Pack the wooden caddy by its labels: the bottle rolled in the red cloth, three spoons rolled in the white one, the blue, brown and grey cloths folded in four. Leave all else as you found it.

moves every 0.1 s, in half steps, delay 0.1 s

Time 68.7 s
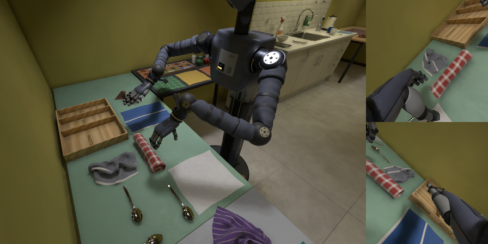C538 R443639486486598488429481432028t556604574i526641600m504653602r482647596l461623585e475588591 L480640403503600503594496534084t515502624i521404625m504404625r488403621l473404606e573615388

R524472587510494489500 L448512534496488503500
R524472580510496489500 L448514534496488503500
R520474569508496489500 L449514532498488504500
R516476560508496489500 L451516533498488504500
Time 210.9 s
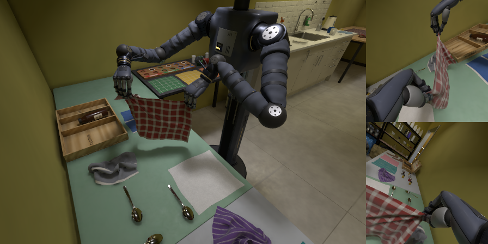C538 R441600432505593464510463407000t513543625i520551626m503551626r488547622l472549609e465588539 L510608435488599506578506562000t515461625i521450625m505454625r487453622l472451610e577589385

R505514491504508502500 L503476504484496492500e431432482
R504510493502506501500 L503482499488498494500e441404471
R502506496 L502490496493498496500e465426477
Le486468493
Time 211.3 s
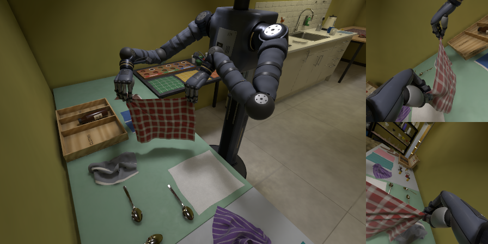C538 R442603430502594465505465406000t513543625i520551626m503551626r488547622l472549609e466589539 L511603434492600494576509564000t515461625i521450625m504454625r487453622l472451610e565573380

L502500501
hold
R500500500
hold
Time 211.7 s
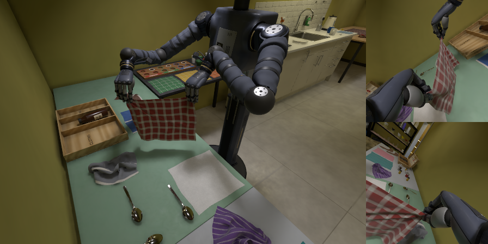C538 R442603430502594465505465406000t513543625i520551626m503551626r488547622l472549609e466589539 L511603434493600494576509564000t515460625i521450625m504454625r487453622l472451610e565572380

hold
hold
hold
hold
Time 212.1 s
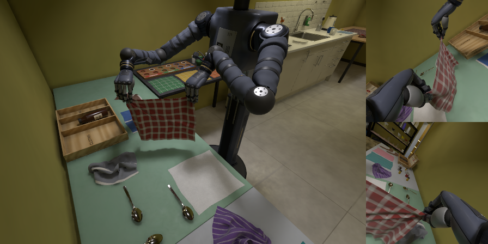C538 R442603430502594465505465406000t513543625i520551626m503551626r488547622l472549609e466589539 L511603434493600494576509564000t515460625i521450625m504454625r487453622l472451610e565572380

hold
hold
hold
hold
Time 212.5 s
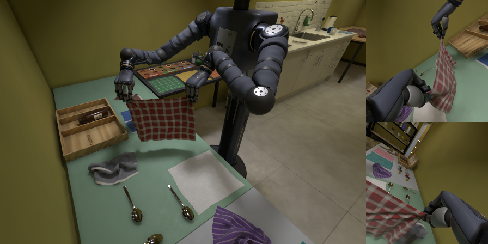C538 R442603430502594465505465406000t513543625i520551626m503551626r488547622l472549609e466589539 L511603434493600494576509564000t515460625i521450626m504454625r487453622l472451610e565572380

hold
hold
hold
hold
